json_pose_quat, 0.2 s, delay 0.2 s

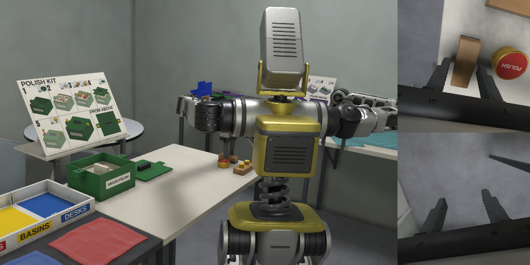R 271 -287 163, 0 0 -100, 42 91 0, 60. L 540 86 38, 0 0 -100, -81 59 0, 46. Base. Camera -1132 303 610, 96 -4 -27, -3 -100 4
{"right": {"position": [0.271, -0.287, 0.163], "rotation": [0.000, 0.217, 0.976, 0.002], "gripper": 0.060}, "left": {"position": [0.540, 0.086, 0.038], "rotation": [0.000, 0.455, -0.890, 0.002], "gripper": 0.046}, "base": [0.000, 0.000, 0.000]}

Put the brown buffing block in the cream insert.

{"left": {"position": [0.539, 0.088, 0.026]}}
